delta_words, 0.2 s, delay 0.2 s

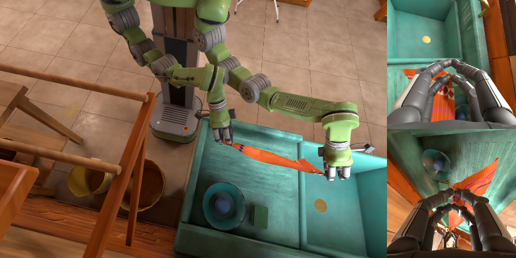R 159 645 239, 31 81 -49, 28 42 86, 0, tips 18 -2 147, 18 9 148, -18 5 147, -18 -5 147. L 533 623 110, 40 77 -51, -31 -41 -86, 0, tips 18 5 147, 18 -6 148, -18 -8 149, -18 6 148. Camera 938, 5 91 40, 100 -6 0

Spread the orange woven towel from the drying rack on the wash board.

R left 13 down 16 near 55 tipnear 4 cw 1t500512494i500479490m500482491r500518491 L left 19 down 4 near 66 tipnear 7 cw 1 tipright 2t500487494i500520490m500522489r500480490
